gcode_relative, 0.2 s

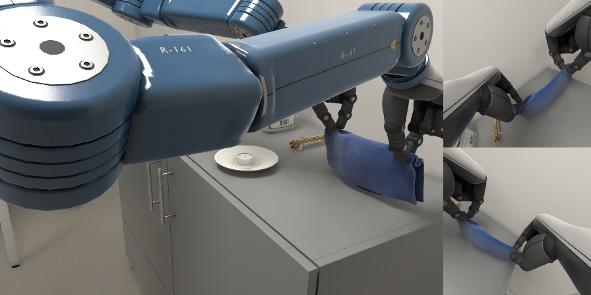R 746 -514 127, 16 11 -98, 98 12 17, 0, tips 23 55 175, 24 79 176, 9 64 89, -14 61 80, -31 59 72. L 747 -328 126, 17 -13 -98, -97 15 -19, 0, tips 22 -58 175, 24 -79 177, 9 -64 89, -14 -61 79, -31 -59 72. Camera 133 -970 412, 44 82 -37, 88 -47 0

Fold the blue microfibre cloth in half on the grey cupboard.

T1 G91 G1 X2.4 Y-0.6 Z4.6 A-0.3 B-0.7 C-0.5 S0.0
T2 G91 G1 X2.3 Y0.4 Z3.8 A-0.2 B-0.9 C0.0 S0.0
